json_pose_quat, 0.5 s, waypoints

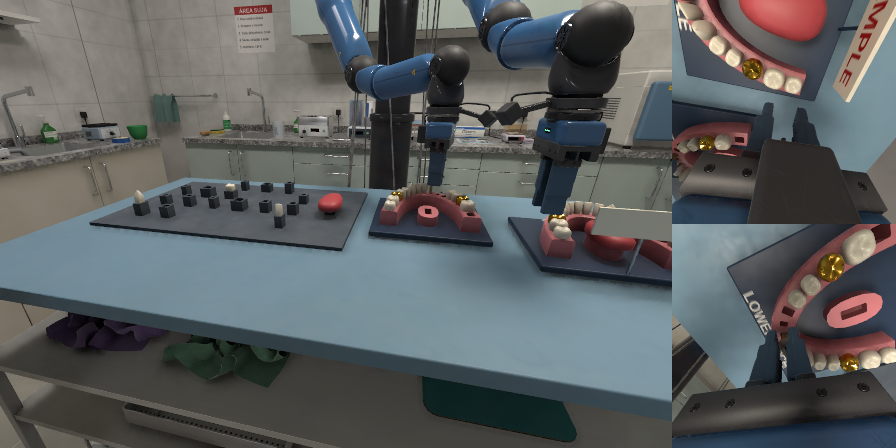R 501 139 978, 0 0 -100, 98 -20 0, 13. L 690 294 996, 0 1 -100, 100 0 0, 27. Base. Camera 1211 76 1151, -90 -21 -38, -22 97 0
{"right": {"position": [0.501, 0.139, 0.978], "rotation": [0.000, 0.776, 0.631, -0.001], "gripper": 0.013}, "left": {"position": [0.690, 0.294, 0.996], "rotation": [0.004, -0.707, -0.707, 0.000], "gripper": 0.027}, "base": [0.000, 0.000, 0.000]}

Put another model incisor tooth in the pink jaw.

{"right": {"position": [0.501, 0.140, 0.962], "rotation": [0.001, 0.776, 0.631, -0.002], "gripper": 0.027}}
